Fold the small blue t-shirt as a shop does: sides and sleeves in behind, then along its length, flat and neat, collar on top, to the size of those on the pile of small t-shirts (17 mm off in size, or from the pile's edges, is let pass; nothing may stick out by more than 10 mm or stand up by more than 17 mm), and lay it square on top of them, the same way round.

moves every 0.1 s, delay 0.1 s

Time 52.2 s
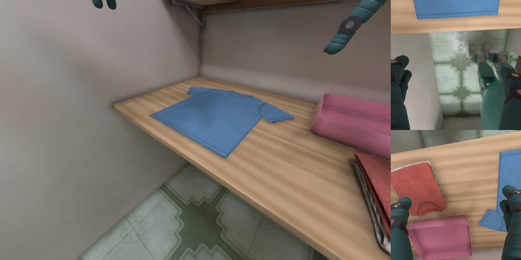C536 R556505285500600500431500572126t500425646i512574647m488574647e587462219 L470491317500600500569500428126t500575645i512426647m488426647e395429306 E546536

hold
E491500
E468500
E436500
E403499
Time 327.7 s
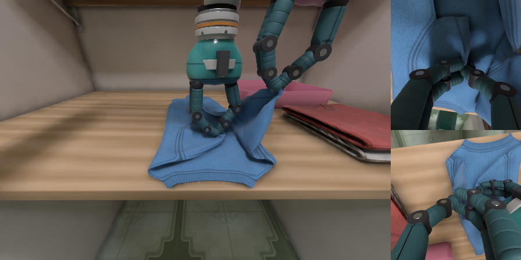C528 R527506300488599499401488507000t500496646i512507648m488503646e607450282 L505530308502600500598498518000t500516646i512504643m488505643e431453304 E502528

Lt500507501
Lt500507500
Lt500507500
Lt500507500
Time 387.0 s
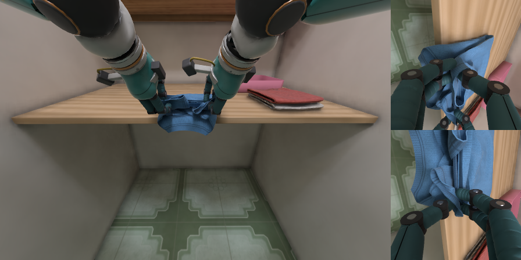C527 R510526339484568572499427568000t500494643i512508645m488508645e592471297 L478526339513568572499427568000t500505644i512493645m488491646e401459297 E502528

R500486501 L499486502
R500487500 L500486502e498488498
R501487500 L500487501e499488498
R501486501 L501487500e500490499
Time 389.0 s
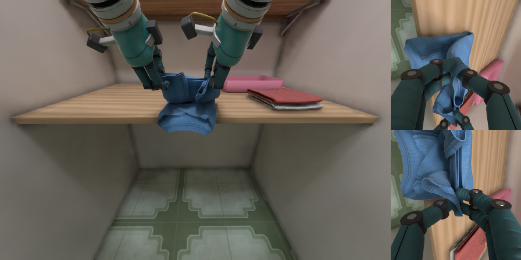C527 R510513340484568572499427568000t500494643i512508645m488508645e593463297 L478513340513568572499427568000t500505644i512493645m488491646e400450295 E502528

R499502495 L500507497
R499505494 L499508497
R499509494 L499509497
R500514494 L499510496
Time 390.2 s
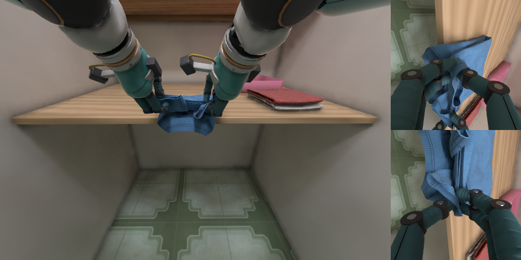C527 R510527334484568572499427568000t500494643i512508645m488508645e592472297 L477527336513568572499427568000t500505644i512493645m488491646e401460296 E502528

R501508499 L499508499
R500505500
hold
hold
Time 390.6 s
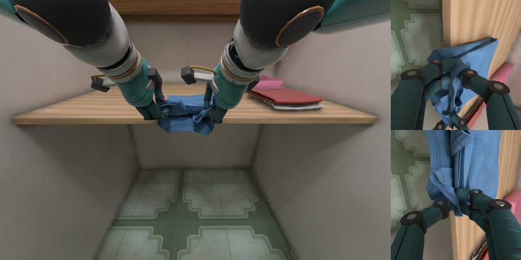C527 R510530333484568572499427568000t500494643i512508645m488508645e592474297 L477529335513568572499427568000t500505644i512493645m488491646e401462297 E502528

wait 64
Rt500503498i500497498m500496498 Lt500495497i500502499m500505498
Rt500493501i500506500m500506500 Lt500506500i500494501m500496500
Rt500484502i500513501m500513501 Lt500515502i500487502m500489501
Rt500483503i500515502m500515502 Lt500517502i500486502m500487501
Li500490501
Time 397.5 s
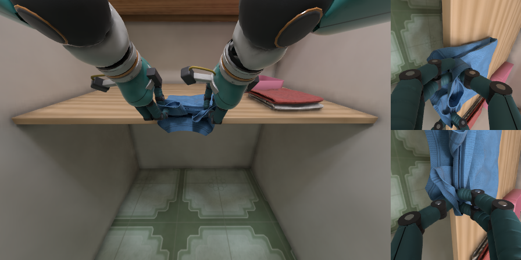C527 R510530334484568572499427568007t500488644i512512645m488512645e592474297 L477529335513568572499427568005t500510644i512489646m488488646e401462297 E502528

Ri500505501
Rm500502500 Lt500502500m500498500
hold
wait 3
B497500500
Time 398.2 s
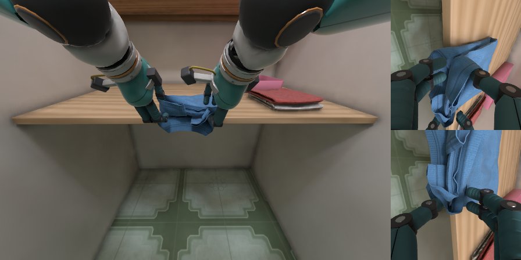C527 R510530334484568572499427568030t500476646i512522647m488523647e592474297 L477529335513568572499427568027t500523646i512479647m488478647e401462297 E502528

B487500500
L500500499 B473500500
B463500500
R500497496501500500500 B465500500
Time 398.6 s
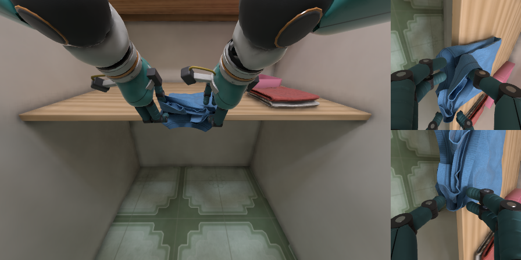C528 R511527332485568572500427569030t500476646i512522647m488523647e593471297 L479526334514568572500427569027t500523646i512479647m488478647e402458298 E502528

B478500500
hold
hold
hold
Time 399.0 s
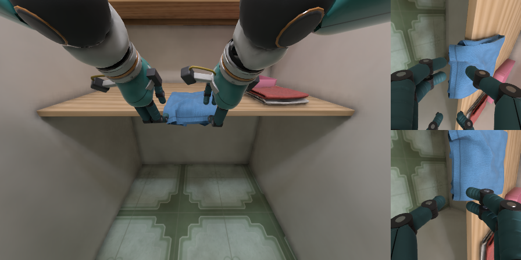C528 R509527334485567573500427568030t500476646i512522647m488523647e591472297 L477527336514568572500427568027t500523646i512479647m488478647e399459299 E502528

hold
R500499498
hold
hold
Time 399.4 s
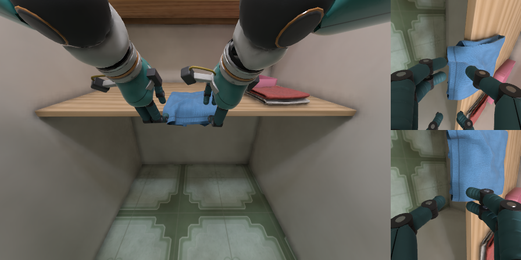C528 R509527333485567573500427568030t500476646i512522647m488523647e591472296 L477527336514568572500427568027t500523646i512479647m488478647e399459298 E502528

hold
hold
hold
hold
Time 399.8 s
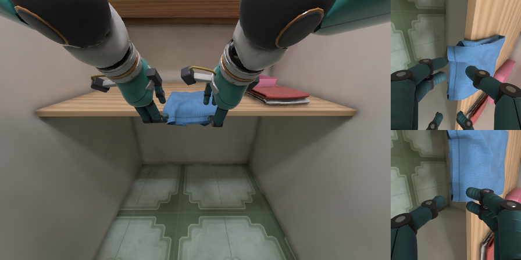C528 R509527333485567572500427568030t500476646i512522647m488523647e591472296 L476527336514568572500427568027t500523646i512479647m488478647e399459298 E502528

hold
hold
hold
Lt500506500i500505500m500505500
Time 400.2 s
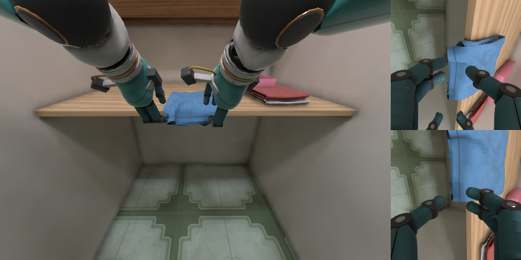C528 R509527333485567572500427568030t500476646i512522647m488523647e591472296 L476527336514568572500427568027t500523646i512479647m488478647e399459298 E502528

Lt500512502i500506500
Lt500512502i500506500m500505500
Lt500512501i500506499m500506500
Lt500512500i500507498m500506499
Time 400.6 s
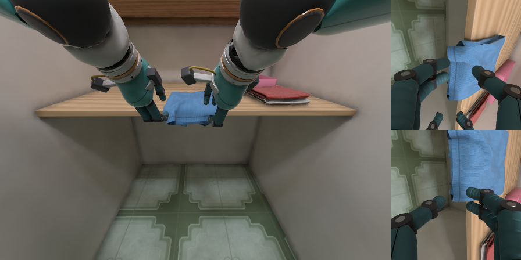C528 R509527333485567572500427568030t500476646i512522647m488523647e591472296 L476527336514568572500427568033t500534647i512484647m488483647e399459298 E502528

Lt500512500i500507499m500506499
Lt500512500i500506499m500507499
Lt500511500i500506499m500507499
Lt500509500i500505499m500506499
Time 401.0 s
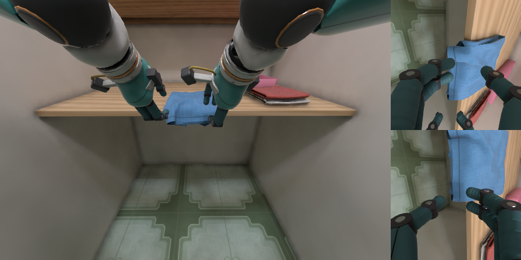C528 R509527333485567572500427568030t500476646i512522647m488523647e591472296 L476527336514568572500427568039t500547647i512492645m488490646e399459298 E502528

Lt500507500m500504499
Lt500506500
Lt500506500
Rt500507500i500506500m500506500 Lt500505500
Ri500510502m500510502 Lt500505500
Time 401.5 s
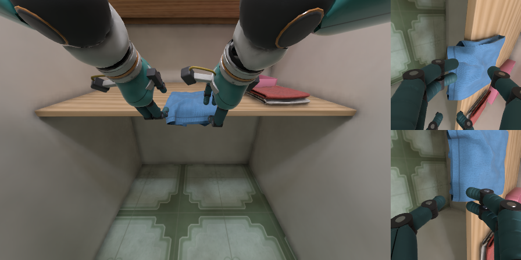C528 R509527333485567572500427568030t500476646i512522647m488523647e591472296 L476527336514568572500427568045t500557647i512496645m488495645e399459298 E502528

Rt500508500 Lt500505500
Rt500508499i500510501m500510501 Lt500505500
Rt500509499i500510501m500510501 Lt500505499
Rt500509498i500510500m500510500 Lt500506499
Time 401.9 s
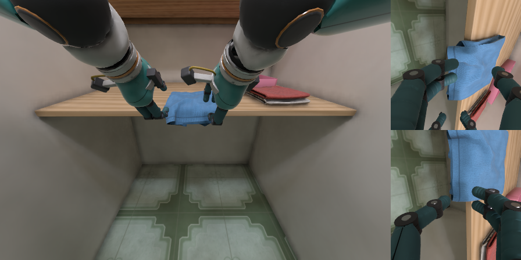C528 R509527333485567572500427568031t500485646i512532649m488532649e591472296 L476527336514568572500427568051t500563647i512496645m488495645e399459298 E502528

Rt500507498i500510500m500510500 Lt500506499
Rt500504499i500510500m500510500
Ri500510500m500510500 Lt500505499
Ri500510499m500510499 Lt500505499
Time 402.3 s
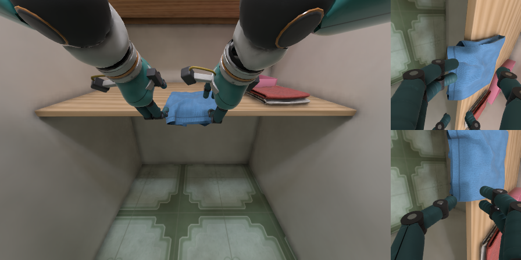C528 R509527333485567572500427568033t500494644i512544649m488544649e591472296 L476527336514568572500427568058t500570646i512496645m488495645e399459298 E502528

Ri500510499m500510499 Lt500505499
Ri500510499m500510499 Lt500505498
Ri500510498m500510498 Lt500506498
Ri500510498m500510498 L500501500t500506498
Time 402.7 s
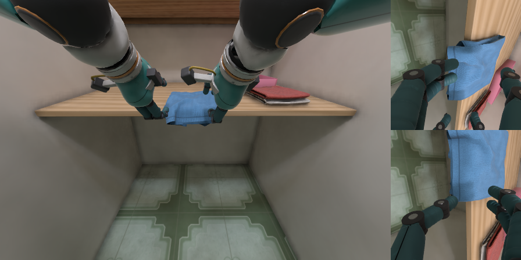C528 R509527333485567572500427568045t500494644i512556648m488556648e591472296 L476527336514568572500427568064t500576645i512496645m488495645e399459298 E502528

R500502500i500509498m500509498 L500504500t500505498
R500505500501500500500 L501508500501499501500t500507497
R501508500i500505499m500505499 L501511501502498502500t500508496
R501510500502500500500i500504500m500504500 L501512501502498502500t500508496
